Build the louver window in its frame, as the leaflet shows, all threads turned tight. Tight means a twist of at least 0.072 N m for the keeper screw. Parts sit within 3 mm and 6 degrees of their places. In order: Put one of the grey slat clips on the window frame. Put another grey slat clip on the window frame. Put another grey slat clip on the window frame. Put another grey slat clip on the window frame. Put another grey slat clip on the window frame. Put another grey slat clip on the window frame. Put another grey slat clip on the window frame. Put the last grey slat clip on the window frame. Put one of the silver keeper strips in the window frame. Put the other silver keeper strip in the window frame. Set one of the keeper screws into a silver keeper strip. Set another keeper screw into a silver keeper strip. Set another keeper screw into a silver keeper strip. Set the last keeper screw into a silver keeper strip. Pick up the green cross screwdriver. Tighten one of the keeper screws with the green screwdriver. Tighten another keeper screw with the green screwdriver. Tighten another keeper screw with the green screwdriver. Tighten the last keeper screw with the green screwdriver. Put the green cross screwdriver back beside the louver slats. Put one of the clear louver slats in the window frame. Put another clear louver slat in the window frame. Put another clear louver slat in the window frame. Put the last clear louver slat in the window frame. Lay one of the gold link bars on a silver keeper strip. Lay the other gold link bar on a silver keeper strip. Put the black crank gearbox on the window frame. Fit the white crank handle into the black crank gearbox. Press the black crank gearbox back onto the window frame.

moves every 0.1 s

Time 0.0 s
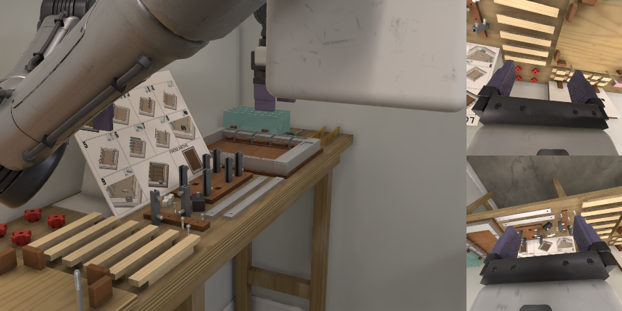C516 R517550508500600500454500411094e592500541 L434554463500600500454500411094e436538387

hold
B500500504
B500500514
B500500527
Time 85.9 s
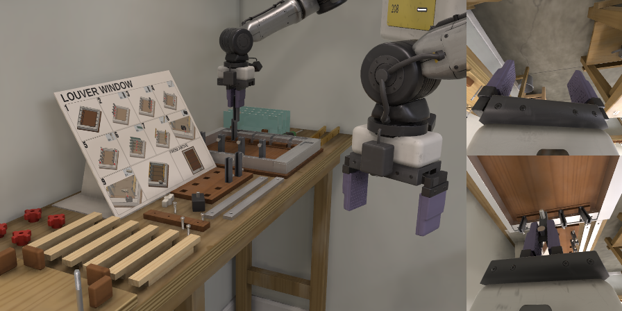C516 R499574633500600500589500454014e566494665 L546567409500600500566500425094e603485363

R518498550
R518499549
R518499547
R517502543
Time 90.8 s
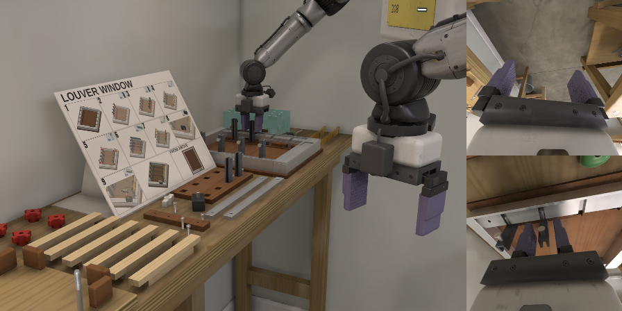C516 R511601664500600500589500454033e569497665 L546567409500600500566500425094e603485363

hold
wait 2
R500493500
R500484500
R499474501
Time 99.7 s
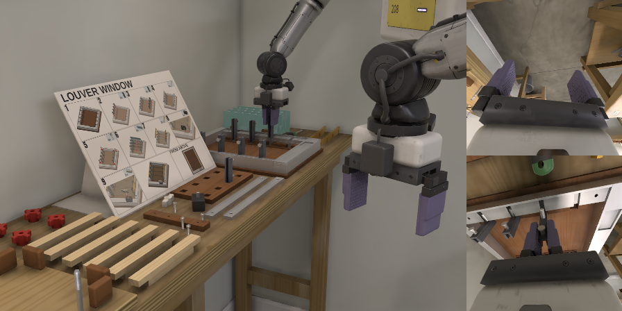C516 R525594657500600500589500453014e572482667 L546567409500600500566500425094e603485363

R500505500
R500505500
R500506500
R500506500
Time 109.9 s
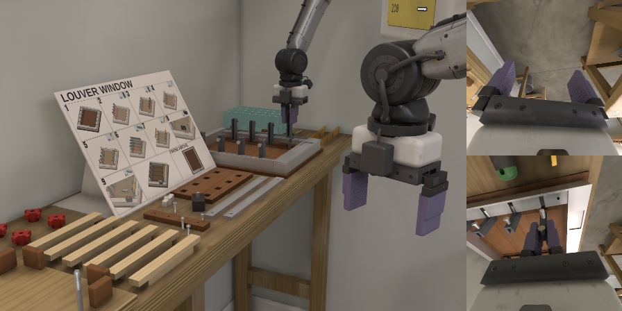C516 R539591649500600500589500454014e574473666 L546567409500600500566500425094e603485363

hold
hold
R500500501
R500500502
R501500503
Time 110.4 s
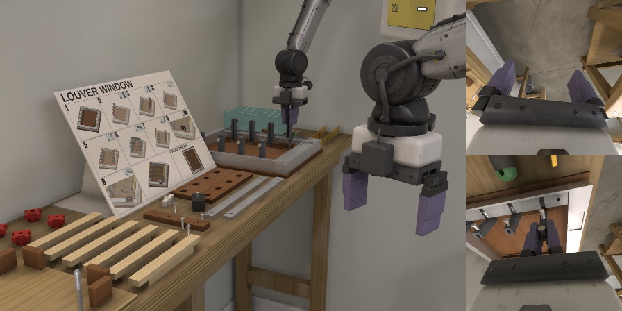C516 R539592649500600500589500454014e574474666 L546567409500600500566500425094e603485363

R501501502
R500504500
R500506499
R501505500
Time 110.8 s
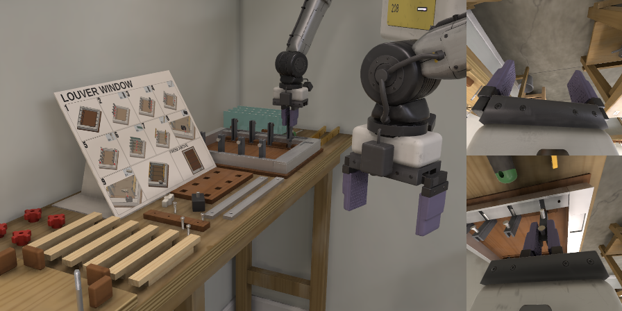C516 R539593649500600500589500454014e574475667 L546567409500600500566500425094e603485363

R501505500
R500505500
R500505500
R500505501
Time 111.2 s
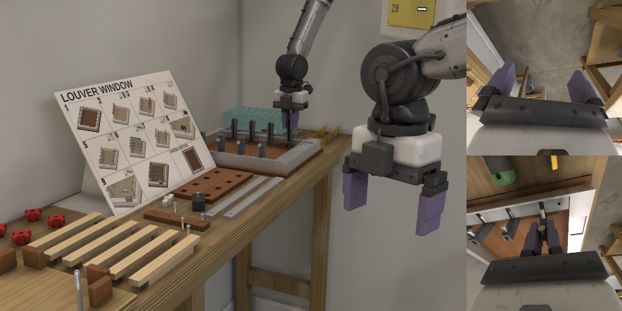C516 R539595649500600500589500454014e573477667 L546567409500600500566500425094e603485363

R500505501
R500505500
R500506500
R500506500
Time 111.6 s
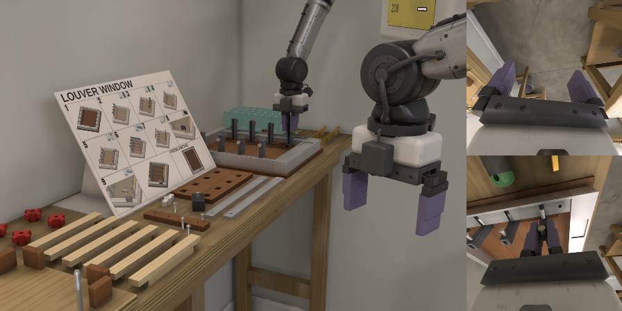C516 R539598650500600500589500454014e573479667 L546567409500600500566500425094e603485363

R500506500
R500505500
R500505500
R500505500
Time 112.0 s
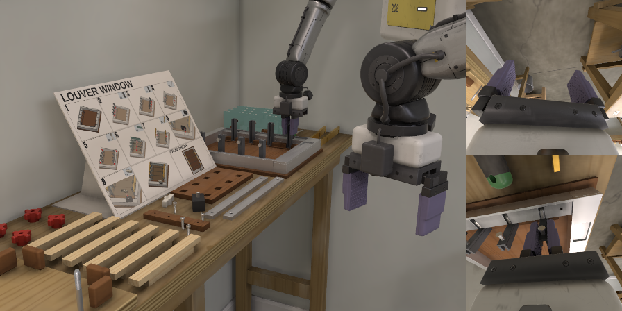C516 R539600650500600500589500453014e573481667 L546567409500600500566500425094e603485363

R500500500
hold
hold
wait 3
R500500500500500500516
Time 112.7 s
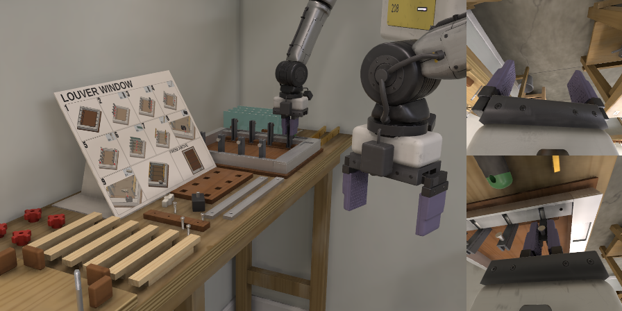C516 R539600650500600500589500454014e573481667 L546567409500600500566500425094e603485363

hold
hold
hold
hold
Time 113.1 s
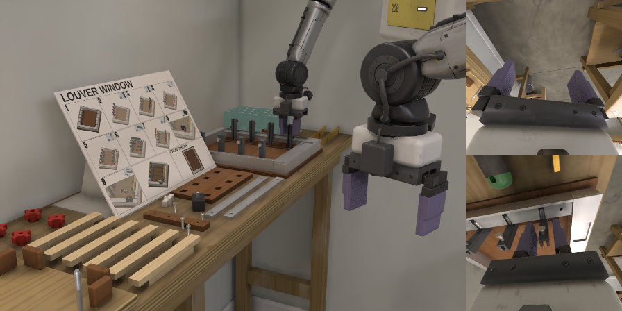C516 R539600650500600500589500454030e573481667 L546567409500600500566500425094e603485363

hold
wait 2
R500493500
R500485499
R500474499
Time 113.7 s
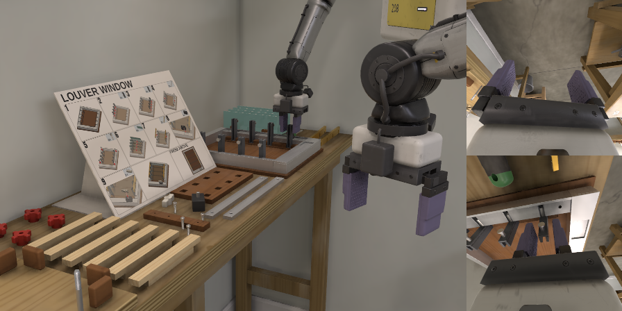C516 R539597649500600500589500454030e573478667 L546567409500600500566500425094e603485363

R498468495
R493474481
R489486464
R487495453
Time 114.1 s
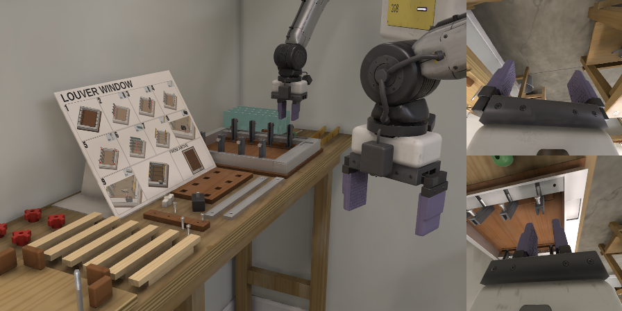C516 R537587642500600500589500454030e574472666 L546567409500600500566500425094e603485363

R487499451
R486500451
R485501451
R485501450
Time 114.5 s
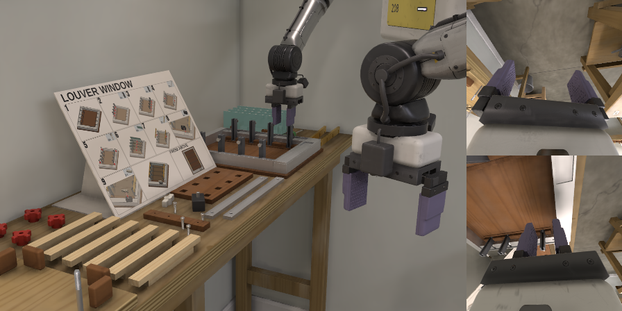C516 R531586621500600500589500454030e571486666 L546567409500600500566500425094e603485363

R486502451
R486502451
R485502451
R485503451
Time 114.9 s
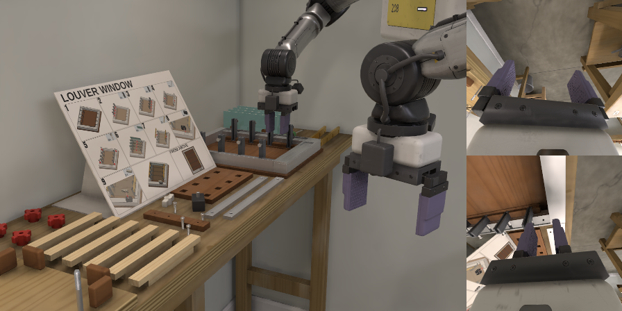C516 R525587600500600500589500453030e566507662 L546567409500600500566500425094e603485363

R485503452
R486502452e475546472
R486502451
R485502450
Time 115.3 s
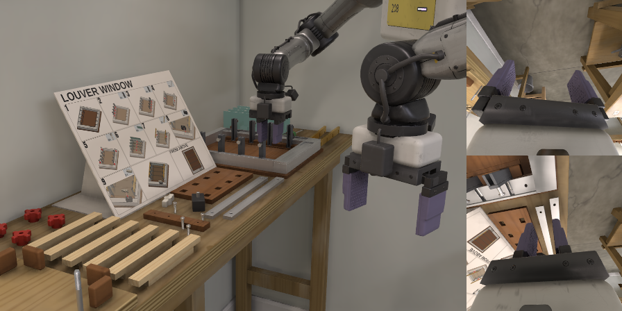C516 R519588579500600500589500453030e556528650 L546567409500600500566500425094e603485363

R484503450
R485502452
R486501454
R488505459
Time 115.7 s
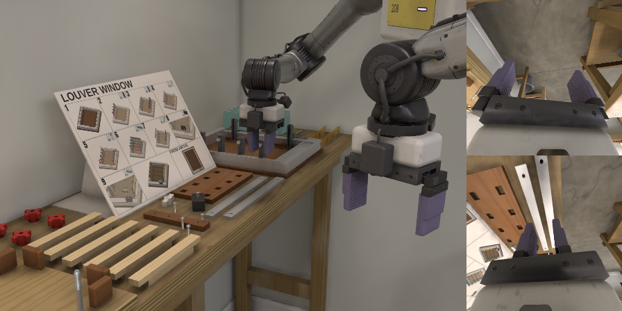C516 R512589558500600500589500454030e544543633 L546567409500600500566500425094e603485363

R490511466
R495520480
R499527493
R502530500
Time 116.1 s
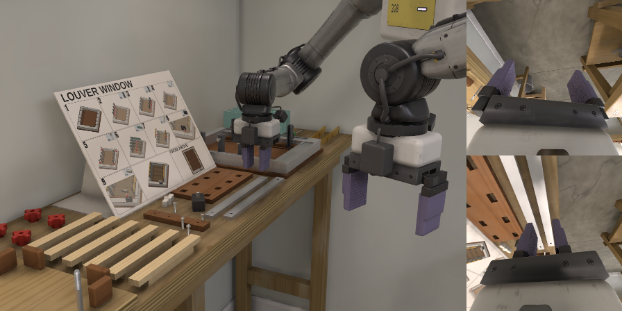C516 R510596548500600500589500454030e542549624 L546567409500600500566500425094e603485363

R501528501
R500524500
R499521501
R500518501
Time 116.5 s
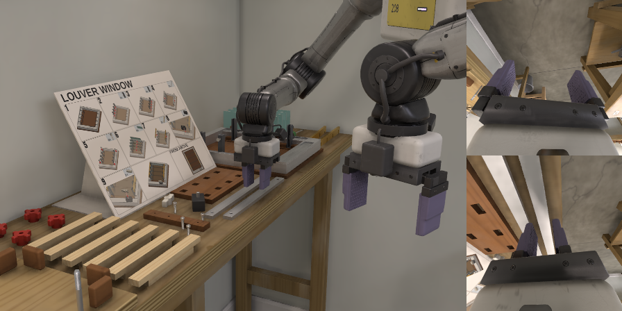C516 R510606549500600500589500454030e544552622 L546567409500600500566500425094e603485363

R500515501
R500511500
R500507500
R500504500
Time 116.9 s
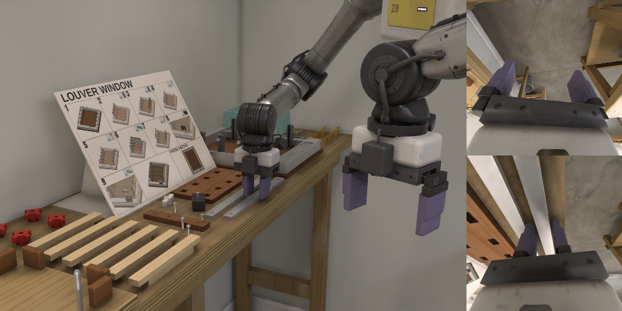C516 R510612549500600500589500454030e545553621 L546567409500600500566500425094e603485363

hold
hold
R500499499500500500491
hold
hold
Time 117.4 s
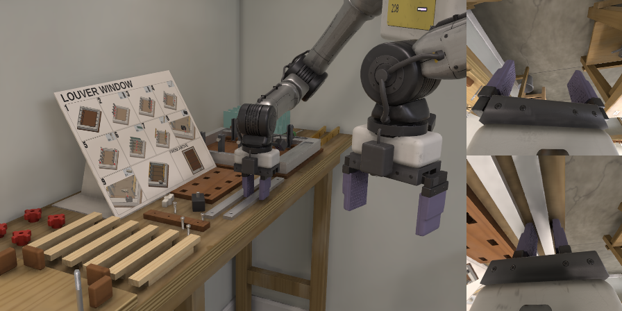C516 R510613549500600500589500454030e545553621 L546567409500600500566500425094e603485363

hold
R500500501500500500491
hold
hold
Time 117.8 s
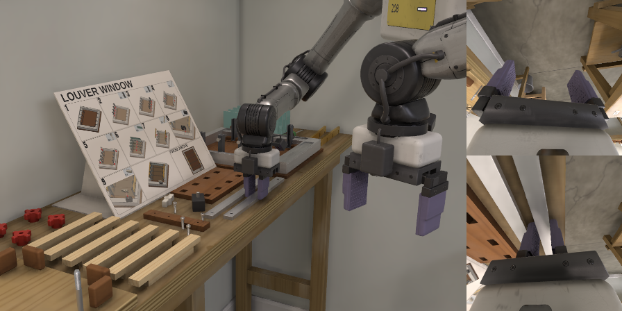C516 R510613549500600500589500454022e545553621 L546567409500600500566500425094e603485363

R500500500
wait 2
R500495500
R499490500
R498482500
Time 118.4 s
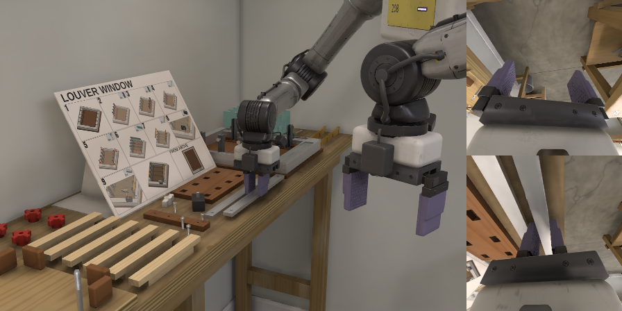C516 R510610549500600500589500454022e545552622 L546567409500600500566500425094e603485363

R498476501
R499470501
R501465502500501500500
R502462504500503500500
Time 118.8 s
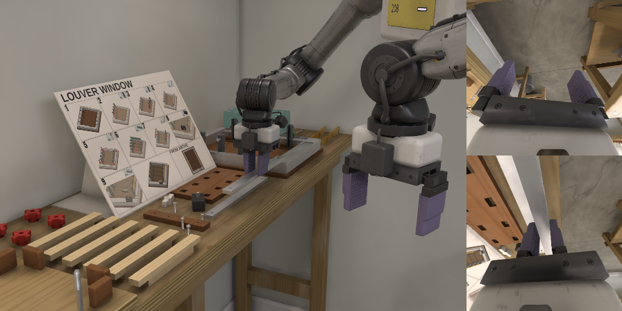C516 R510598549500600500588500453022e543549624 L546567409500600500566500425094e603485363

R503463508500505500500
R505476516500509500500
R508490523500513499500
R510498527500515499500
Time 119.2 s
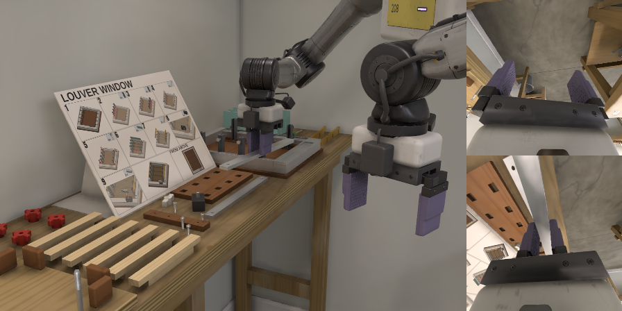C516 R512588557500600500580499440022e545545630 L546567409500600500566500425094e603485363

R510499528500516500500
R509499527501516500500
R509499526501515500500
R509500526500515500500e516483522
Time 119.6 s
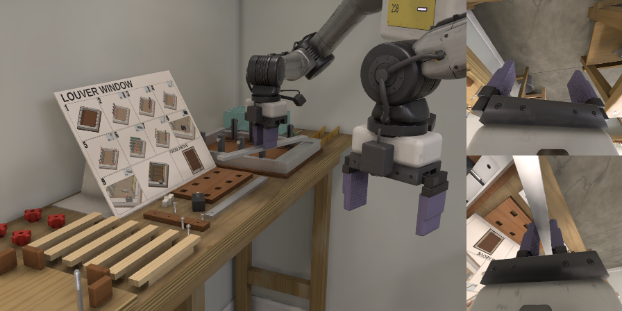C516 R516587567500600500566500425022e552541640 L546567409500600500566500425094e603485363

R509500528500515500500
R509499528500516500500
R509499527500516500500
R509499527500515500500
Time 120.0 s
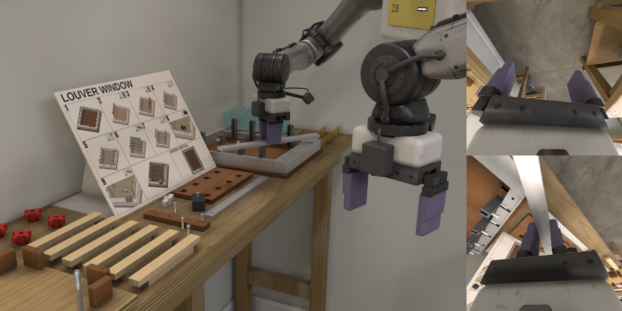C516 R520587580500600500544500410022e560532649 L546567409500600500566500425094e603485363

R509499527500515500500
R509499528500515500500
R510500528500515500500
R509499528500516500500
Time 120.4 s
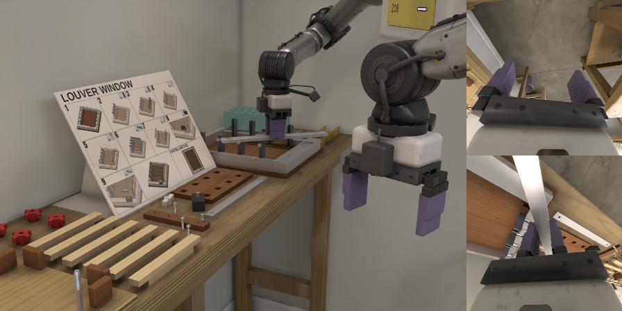C516 R524587592500600500522500403022e567521657 L546567409500600500566500425094e603485363

R509499528500516500500
R509499527500515500500
R509499527500515500500
R507500530500515499500
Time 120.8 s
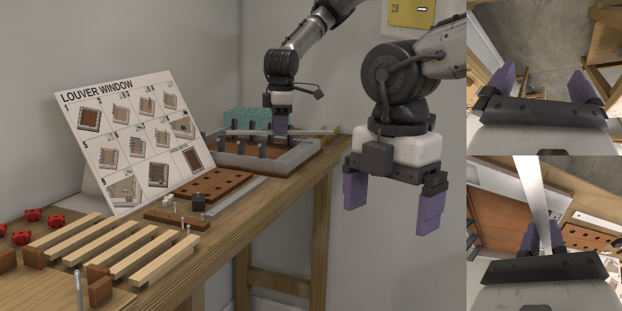C516 R528587604500600500499500400022e571507663 L546567409500600500566500425094e603485363

R505500533500515499500
R503500538500515500500
R501500543500513500500
R499499545500511500500
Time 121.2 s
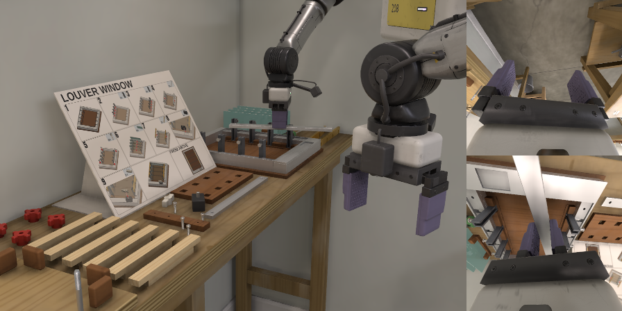C516 R529587621500600500479500402022e571490666 L546567409500600500566500425094e603485363

R498499544500509500500
R496500544500507500500
R494501545500507500500
R493501545501507500500
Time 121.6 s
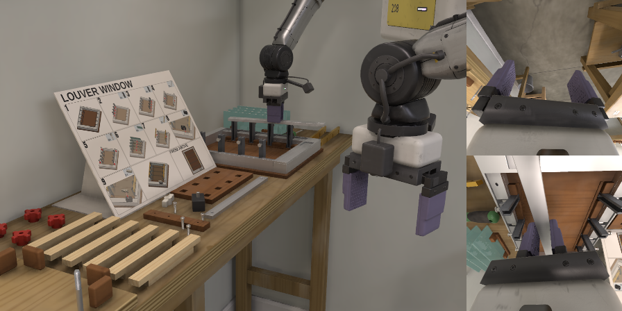C516 R526587640500600499468500405022e569477666 L546567409500600500566500425094e603485363

R493501543501507500500
R494500539500506500500
R495500536500505500500
R495500532500505500500
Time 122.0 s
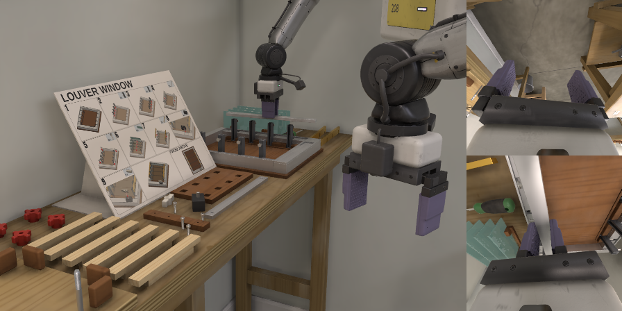C516 R524587656500600499460500409022e569474666 L546567409500600500566500425094e603485363

R495500528501505500500
R495500524501504500500
R496501521500503500500
R498504516500502500500
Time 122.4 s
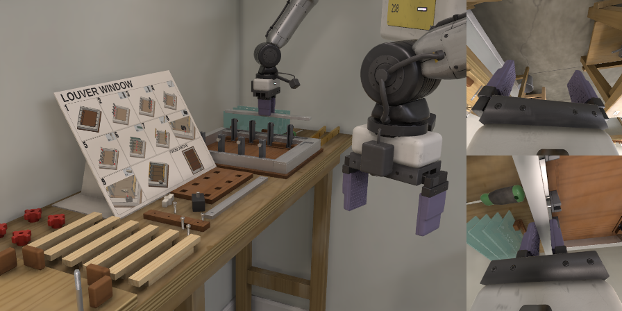C516 R522588666500600500454500411022e569475666 L546567409500600500566500425094e603485363

R499506511500502500500
R500507505
R500506502
R500504501
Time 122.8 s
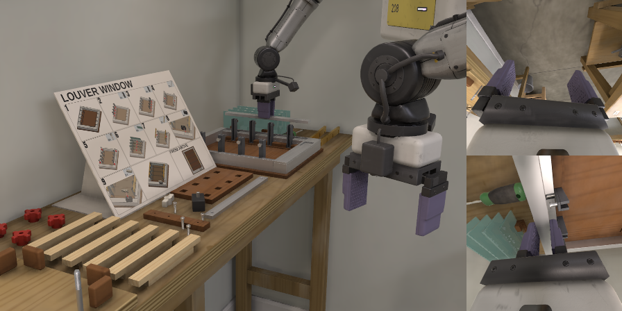C516 R522591668500600500453500412022e570478666 L546567409500600500566500425094e603485363

hold
hold
hold
R500501500
R500503500
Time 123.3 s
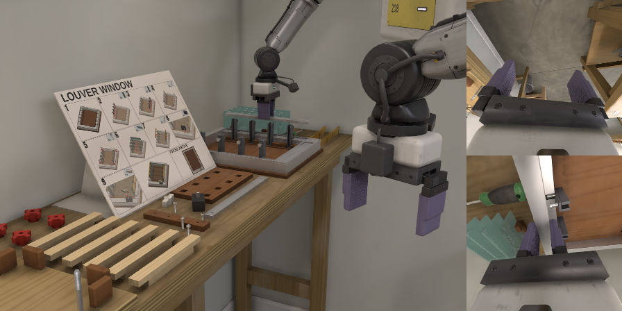C516 R522591668500600500453500412022e570479666 L546567409500600500566500425094e603485363

R500505500
R499505500
R499505499500500501500
R499505499
